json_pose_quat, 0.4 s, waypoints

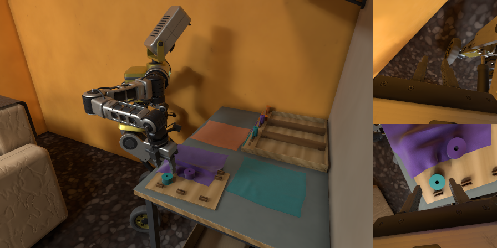R 110 -574 812, 12 17 -98, 82 -57 0, 60. L 30 288 510, -8 14 -99, 11 -98 -15, 30. Base. Camera 173 -1263 1321, 2 90 -44, 100 -3 -1
{"right": {"position": [0.110, -0.574, 0.812], "rotation": [0.050, -0.882, -0.460, -0.093], "gripper": 0.060}, "left": {"position": [0.030, 0.288, 0.510], "rotation": [0.073, -0.995, -0.060, 0.038], "gripper": 0.030}, "base": [0.000, 0.000, 0.000]}

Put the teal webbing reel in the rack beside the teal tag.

{"right": {"position": [0.115, -0.578, 0.766], "rotation": [0.050, -0.882, -0.460, -0.092]}}
